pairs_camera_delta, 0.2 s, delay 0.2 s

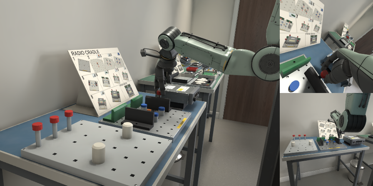R 90 -10 1010, -4 96 26, 7 -26 96, 0, tips 6 42 150, 33 70 150, 8 54 83, -13 50 73. Base. Camera 1157, 5 -97 -24

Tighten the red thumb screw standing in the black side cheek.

position x=+0 y=+1 z=+0 rotation rx=-0.1 ry=+0.0 rz=+0.0 grip=-1 thumb thumb_x=+16 thumb_y=+12 thumb_z=-5 index index_x=-8 index_y=-11 index_z=-6 middle middle_x=+0 middle_y=+0 middle_z=+0 ring ring_x=+0 ring_y=+0 ring_z=+0 | base forward=+0 left=+0 turn_left=+0.0
